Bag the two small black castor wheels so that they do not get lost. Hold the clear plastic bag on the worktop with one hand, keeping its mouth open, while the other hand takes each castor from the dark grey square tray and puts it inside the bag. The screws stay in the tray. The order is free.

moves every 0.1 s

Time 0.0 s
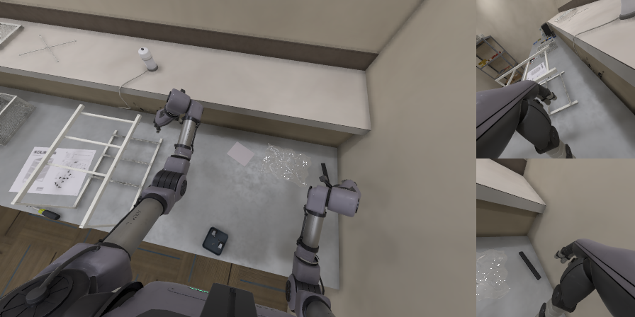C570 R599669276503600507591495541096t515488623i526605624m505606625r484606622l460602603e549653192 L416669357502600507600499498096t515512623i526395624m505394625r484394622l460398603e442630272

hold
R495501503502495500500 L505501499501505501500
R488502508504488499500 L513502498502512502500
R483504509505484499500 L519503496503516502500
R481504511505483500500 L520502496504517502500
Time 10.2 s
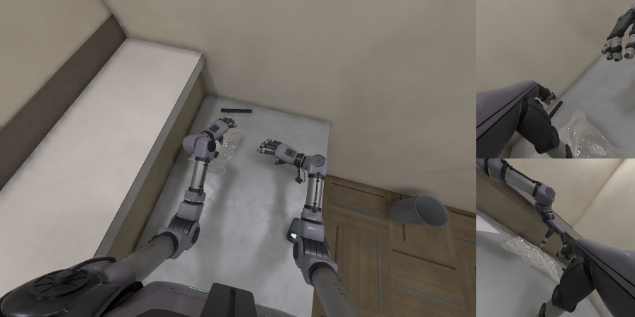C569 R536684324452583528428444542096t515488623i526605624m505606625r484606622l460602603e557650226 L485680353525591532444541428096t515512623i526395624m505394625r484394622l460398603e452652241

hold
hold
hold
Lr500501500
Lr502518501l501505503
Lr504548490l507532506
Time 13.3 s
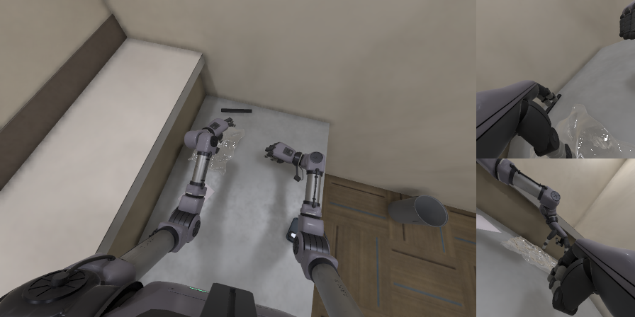C569 R534687327450582527427443539000t523544582i520547625m505544574r489540566l473538560e557649230 L483684358519595525443531423090t515506624i525401626m505400625r489460567l473463559e452650247

R493512514501495501500t498500498 L491515522489496508500t500489500i499510500m500510500
R493513512501496501500 L492517519489496508500t500495500i499509500m500505500
R493512511501496501500 L493518518489496508500t500495500i500503500m500505500
R496507507500497501500 L495522515490496508500i500499500m500501500
R499501503 L498524510492497507500t500491500i500501500m500503500r500500499
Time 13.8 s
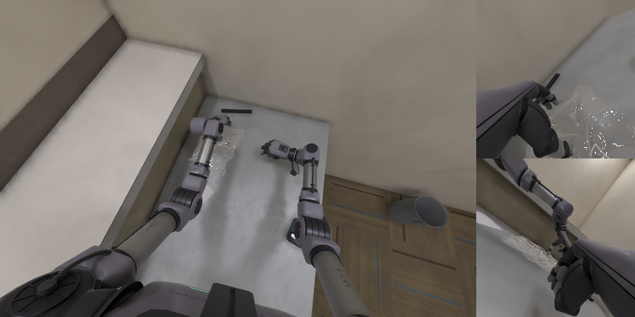C569 R530692332446581524426441533000t521544580i520547625m505544574r489540566l473538560e557642241 L478695367503600505447506416072t515496624i525409626m505409625r489460567l473463559e454641264

L500521503495499504500t500499500i500499500m500501500
R500501499 L500514500t500499500
L499508500t500503500i500502500m500501500
L500505501
L500503501t500497500i500499500
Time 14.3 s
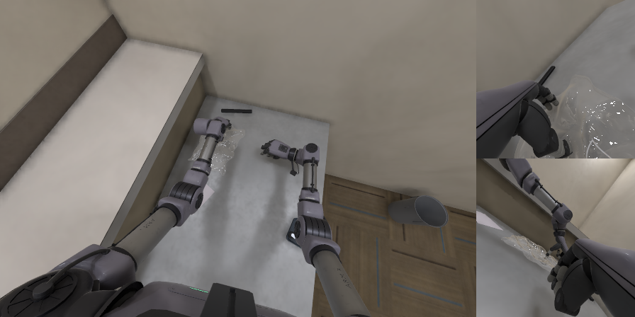C569 R530692332446581524426441533000t521544580i520547625m505544574r489540566l473538560e557642242 L478702367501600502447502415069t515495624i524411626m505411625r489460566l473463559e455638268

Lt500491500i500501500m500504500r500500498l500499498
L500500500t500490500r500500497l500500497
Lt500494500m500504500r500500497
Lt500497500i500502500m500503500r500500497l500500498
Li500502500r500500497l500499498
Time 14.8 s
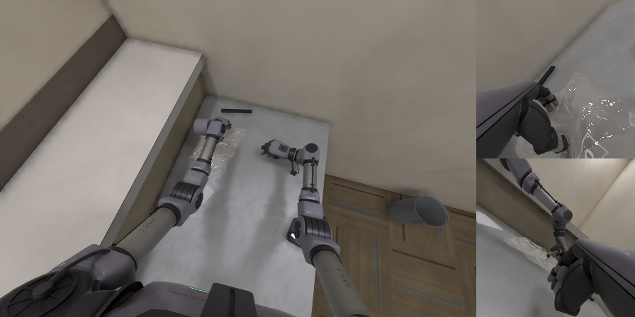C569 R530692332446581524426441533000t521544580i520547625m505544574r489540566l473538560e557642242 L478702367501600502447503415056t515485624i524413626m505416625r489459562l473462556e455638268

Lt500501500
L500501500t500501500i500501500m500501500r500500501
L500502500499499500500i500501500l500500501
L500502500r500500502l500500502
L501502499500501500500r500500502
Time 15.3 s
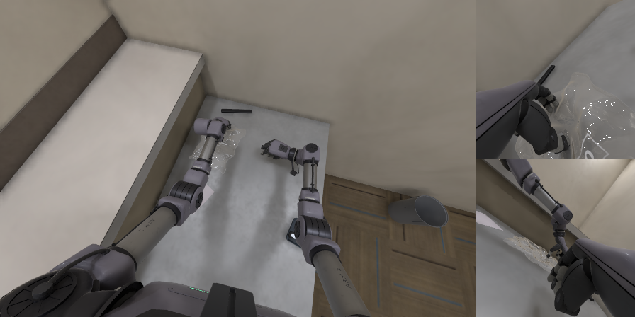C569 R530692332446581524426441533000t521544580i520547625m505544574r489540566l473538560e557642242 L478702367501600501447502415056t515486624i524414626m505417625r489459562l473462556e455638269

L505503496500507500500l500500502
L510503494500513500500
L513503492500517500500r500500501
L514503490500518499500
L513502488500518499500
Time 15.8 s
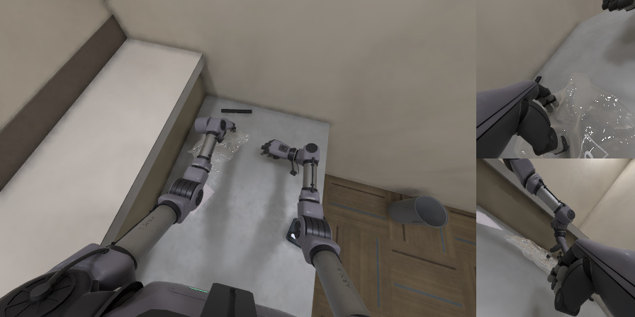C569 R530692332446581524426441533000t521544580i520547625m505544574r489540566l473538560e557642242 L484702364501600502427502432056t514486624i524414626m505417625r489460564l473462558e456636270

L512502487500517499500t501500500r500500501
L511503487500517499500
L511503486499518500500
L510503484499518500500l500501501
L509502483500518499500
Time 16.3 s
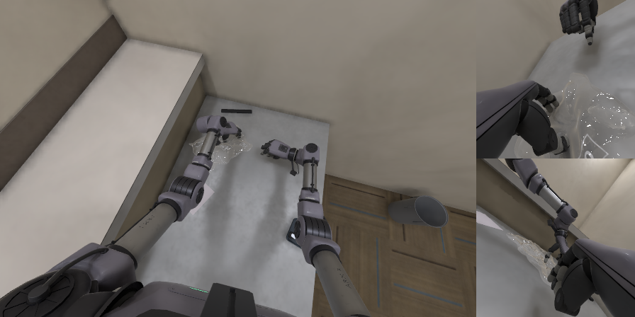C569 R530692332446581524426441533000t521544580i520547625m505544574r489540566l473538560e557642242 L489702357501600501409501460056t514487624i524414626m505417625r489460565l473462558e456635272

L508502482500517499500
L507502481499517499500
L507503480499518499500
L506502479499518499500
L505502476499517499500
